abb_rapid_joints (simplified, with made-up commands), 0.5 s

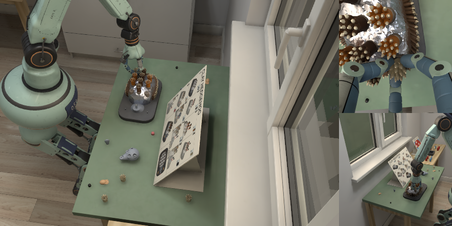R joints -30 14 131 -33 28 -73, 312 144 105, 12 -13 -98, -66 73 -18, 12, tips 0 -10 145, 14 8 146, -13 7 146. Torso joints 205. Base. Camera 583 -962 1210, -7 62 -78, 99 13 2
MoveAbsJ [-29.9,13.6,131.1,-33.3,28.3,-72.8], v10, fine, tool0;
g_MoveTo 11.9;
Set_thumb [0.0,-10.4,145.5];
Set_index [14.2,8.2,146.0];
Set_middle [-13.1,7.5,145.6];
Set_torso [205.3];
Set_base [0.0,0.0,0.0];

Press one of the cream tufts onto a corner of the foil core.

MoveAbsJ [-29.7,14.9,131.1,-34.6,27.2,-71.5], v20, fine, tool0;
g_MoveTo 0.0;
Set_thumb [0.0,4.6,136.6];
Set_index [-11.9,-3.7,129.1];
Set_middle [10.9,-2.5,130.6];
